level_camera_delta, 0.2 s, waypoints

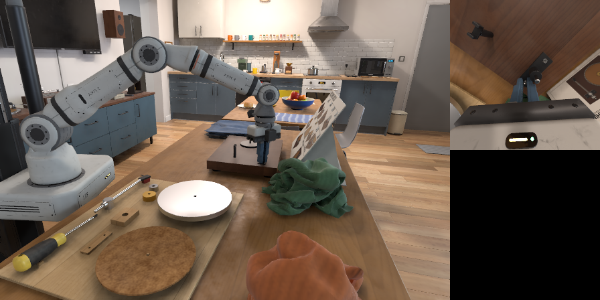R 135 339 883, 0 100 0, 86 0 51, 8. Base. Camera 401, 1 33 94, 100 -2 0

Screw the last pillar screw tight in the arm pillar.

R500500500500513500499 B500500500
